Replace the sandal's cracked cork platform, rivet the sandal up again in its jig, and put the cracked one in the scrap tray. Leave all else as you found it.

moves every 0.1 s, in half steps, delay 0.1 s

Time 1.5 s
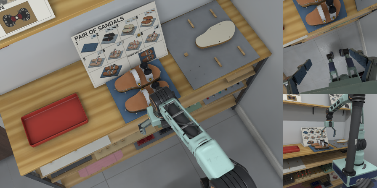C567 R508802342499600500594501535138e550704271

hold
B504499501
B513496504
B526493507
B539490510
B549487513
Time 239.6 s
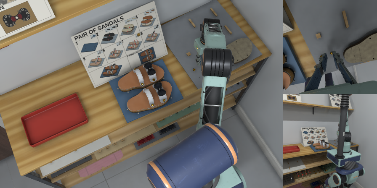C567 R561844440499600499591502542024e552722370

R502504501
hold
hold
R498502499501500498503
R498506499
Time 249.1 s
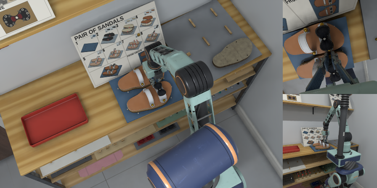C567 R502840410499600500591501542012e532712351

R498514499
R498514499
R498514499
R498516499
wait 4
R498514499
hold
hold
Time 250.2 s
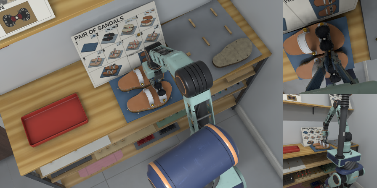C567 R502840410499600500591501542012e531712351

R500502500
R501502498500500500514
R499502497500500500509
hold
R502502501
hold
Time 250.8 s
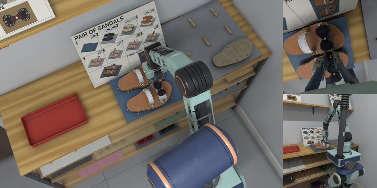C567 R502840409499600500591501542021e532712351

hold
hold
hold
R499492502
R498482503
R495468504
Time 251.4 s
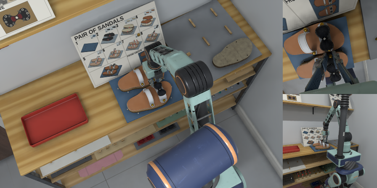C567 R502839410499600499591501542021e532712351

R495458504
R498456503
R499460502
R499468502
R499478502
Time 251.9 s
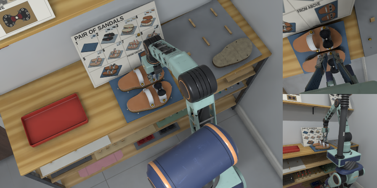C567 R501828410499600500591501542021e534710346

R500488500
hold
hold
hold
R514500507500500500503
R530500513
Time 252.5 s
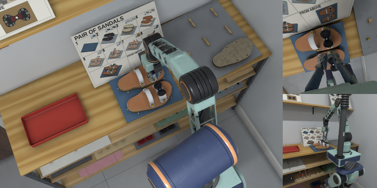C567 R501826410499600500591501542021e534709345

R546498522
R557500527
R563504531
R564508534
R562510533
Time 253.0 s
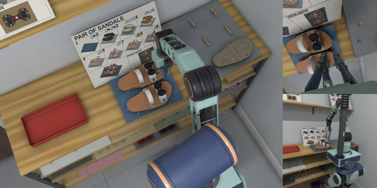C567 R514826416499600499591501542024e538709347

R562512530
R562516530
R560520529
R559526528
R556532528
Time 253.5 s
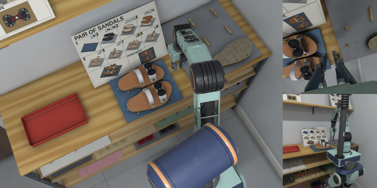C567 R531830425499600499591501542024e542712353

R556532531
R557532529
R552538526
R543542522
R531540514
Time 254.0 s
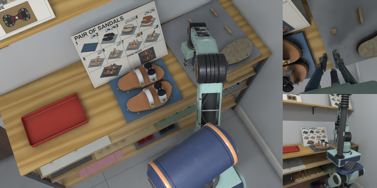C567 R547839433499600499591502542024e546717363

R519532508
R508518503
hold
hold
hold
